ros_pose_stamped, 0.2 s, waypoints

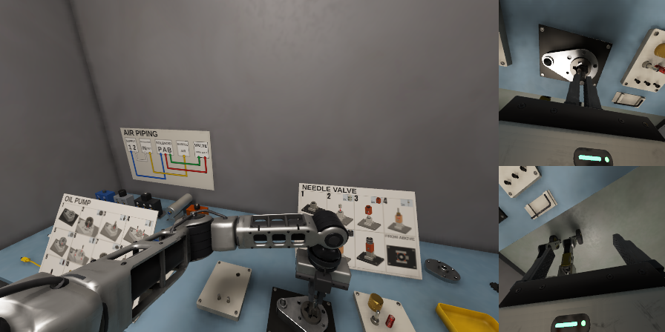R 329 -302 212, 0 0 -100, -1 -100 0, 110. L 456 44 111, 0 0 -100, 25 -97 0, 9. Base. Camera 121 46 562, 82 47 -33, 49 -87 0
right_pose: {position: {x: 0.3286, y: -0.3016, z: 0.2119}, orientation: {x: -1.000, y: 0.004, z: 0.000, w: 0.001}}
right_gripper: {position: 0.1100}
left_pose: {position: {x: 0.4564, y: 0.0436, z: 0.1111}, orientation: {x: 0.992, y: 0.124, z: 0.001, w: 0.001}}
left_gripper: {position: 0.0092}
base: {forward: 0.0000, left: 0.0000, turn_left: 0.000}

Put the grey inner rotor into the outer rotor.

right_pose: {position: {x: 0.3286, y: -0.3017, z: 0.2119}, orientation: {x: -1.000, y: 0.004, z: 0.000, w: 0.001}}
left_pose: {position: {x: 0.4572, y: 0.0441, z: 0.1101}, orientation: {x: 0.993, y: 0.119, z: 0.001, w: 0.001}}
left_gripper: {position: 0.0004}
